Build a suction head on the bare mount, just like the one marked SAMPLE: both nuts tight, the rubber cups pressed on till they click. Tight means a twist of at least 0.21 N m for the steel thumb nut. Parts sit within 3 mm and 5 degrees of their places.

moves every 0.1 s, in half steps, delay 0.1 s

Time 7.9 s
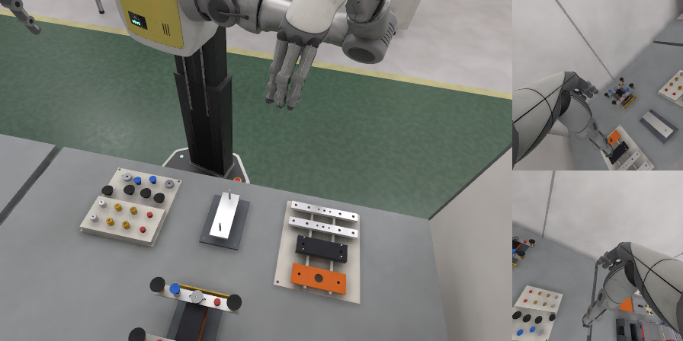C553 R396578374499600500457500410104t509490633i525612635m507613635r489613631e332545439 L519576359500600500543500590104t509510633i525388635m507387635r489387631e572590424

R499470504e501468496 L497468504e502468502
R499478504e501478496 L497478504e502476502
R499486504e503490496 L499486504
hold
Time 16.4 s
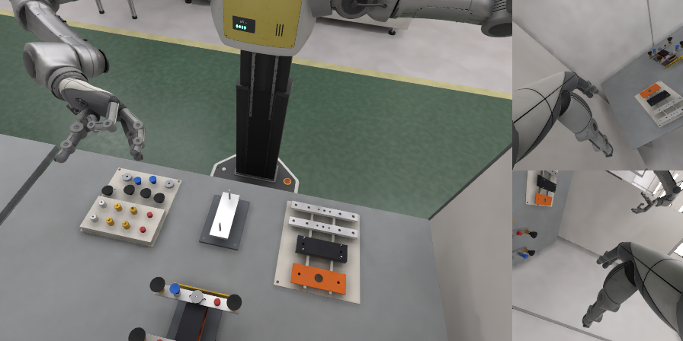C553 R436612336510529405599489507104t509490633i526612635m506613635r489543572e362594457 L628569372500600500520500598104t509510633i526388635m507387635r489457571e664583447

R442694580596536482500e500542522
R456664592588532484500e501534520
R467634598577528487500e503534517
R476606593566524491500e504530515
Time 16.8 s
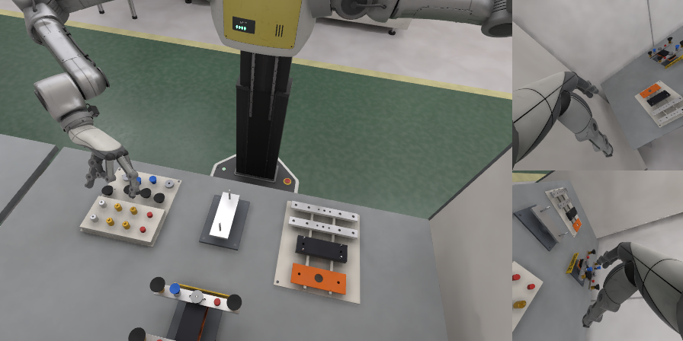C553 R423658354499586448593483469104t509490633i526612635m506613635r489543572e361604464 L628569371500600500520500598104t509510633i526388635m507387635r489457571e664583447

R482584580556520493500e505526509
R487564563543518495500e503518505
R492544547533514497500e504516501
R493526531523508498500e504514499
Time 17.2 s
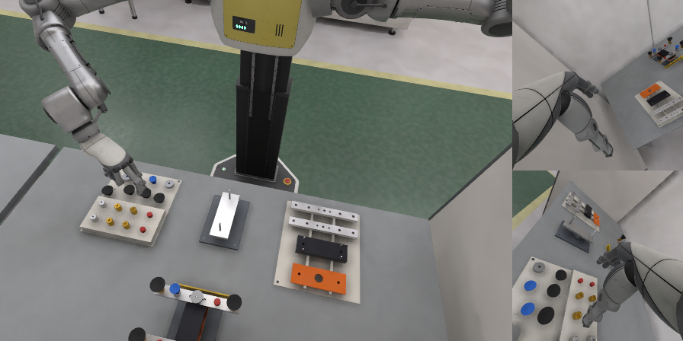C553 R419679373500599488586494449104t509490633i526612635m506613635r489543572e362609467 L628569372500600500520500598104t509510633i526388635m507387635r489457571e664583447

R495512515512504498500
R499504506
hold
hold
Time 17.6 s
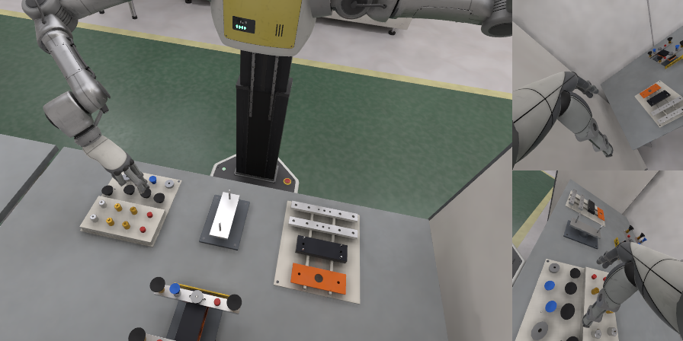C553 R418683378501600500583499445104t509490633i526612635m506613635r489543572e362611468 L628569372500600500520500598104t509510633i526388635m507387635r489457571e664583447

R500498502
hold
R499498504
R499496504
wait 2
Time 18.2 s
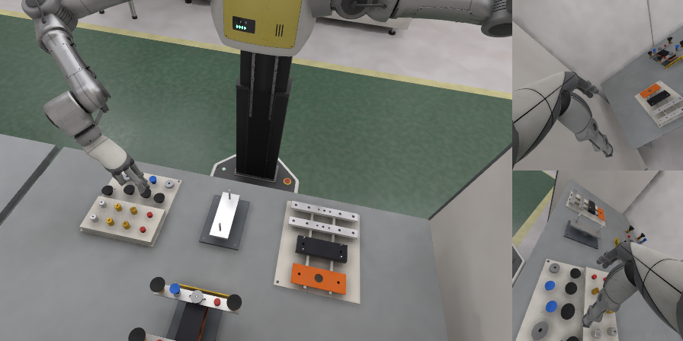C553 R418683378501600500583499445104t509490633i526612635m506613635r489543572e362611468 L628569372500600500520500598104t509510633i526388635m507387635r489457571e664583447

L484524489t500497501i500501501m500501500
L465550476t501494501i500505501m500504500
L454570470t501491501i500508501m500508500
L448582469t502490500i500509500m500510500
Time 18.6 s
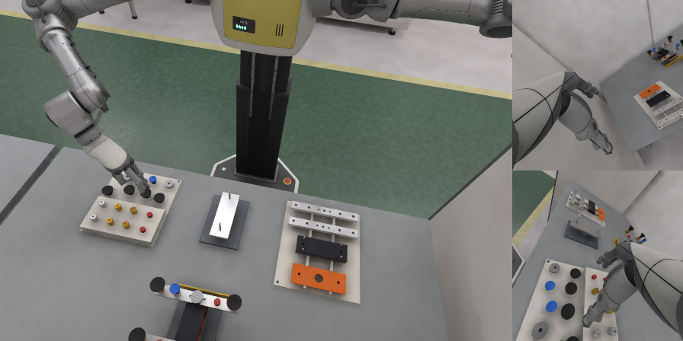C553 R418683378500600500583499445104t509490633i526612635m506613635r489543572e362611468 L623577368500600501520499598097t509505634i526393637m506390635r489457571e664585447

L449586467t502491499m500510500
L449586465498500502500t501491500m500510500
L447584465t500497500i500503499m500505500
L447584463t501497500i500502499m500505500
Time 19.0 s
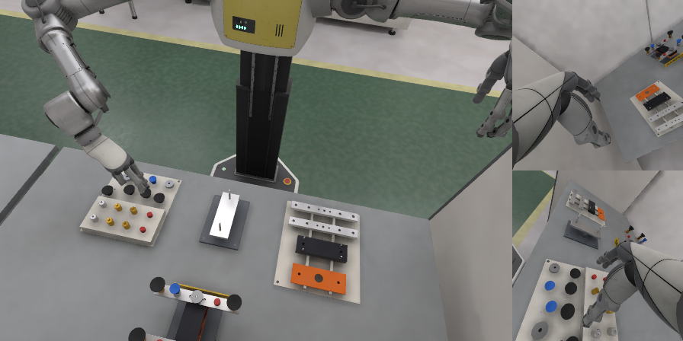C553 R418683378500600500583499445104t509490633i526612635m506613635r489543572e362611468 L612596360500600501520499598076t511494634i526400636m506403635r489457571e664587447

L447584463496500501500i500503500
L445582464i500504500
L445582464t500497500i500502500m500501500
L447584463t500493500i500504500m500504500r500500498
